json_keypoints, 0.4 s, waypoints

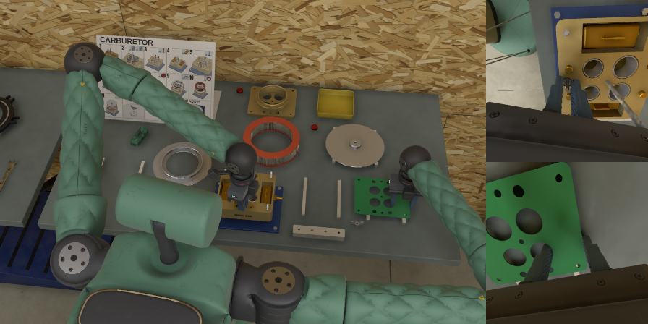R 597 -560 15, 0 0 -100, 9 -100 0, 48. L 438 -84 102, 0 0 -100, 99 -17 0, 13. Base. Camera -575 -334 1512, 63 15 -76, 21 -98 -2
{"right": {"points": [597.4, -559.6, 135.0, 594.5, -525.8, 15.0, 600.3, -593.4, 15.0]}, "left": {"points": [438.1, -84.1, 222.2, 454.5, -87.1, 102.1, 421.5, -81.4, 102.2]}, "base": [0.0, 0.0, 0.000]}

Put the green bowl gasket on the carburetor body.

{"right": {"points": [593.4, -549.5, 164.3, 590.9, -520.5, 44.3, 595.9, -578.2, 44.3]}, "left": {"points": [442.6, -81.0, 245.7, 459.0, -83.2, 125.7, 425.8, -78.7, 125.8]}}
